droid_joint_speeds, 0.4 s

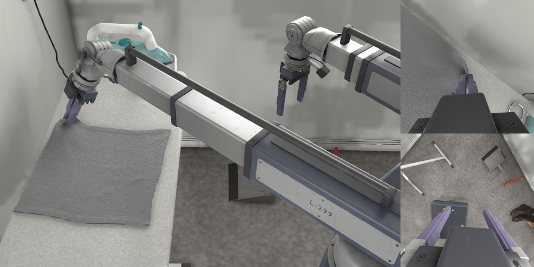R joints 4 18 51 0 -90 -4, 518 -203 895, 0 0 -100, 0 -100 0, 80. L joints 4 180 166 -19 -69 87, 873 306 922, 33 33 -88, 94 -9 32, 4. Torso joints 644. Camera -88 698 1760, 54 -49 -68, -68 -73 -1

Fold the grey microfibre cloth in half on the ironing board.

[0.00, 0.000, 0.000, 0.00, 0.00, 0.00, 0.00, -0.19, -0.079, -0.078, -0.54, 0.27, 0.81, 1.00, 0.000]
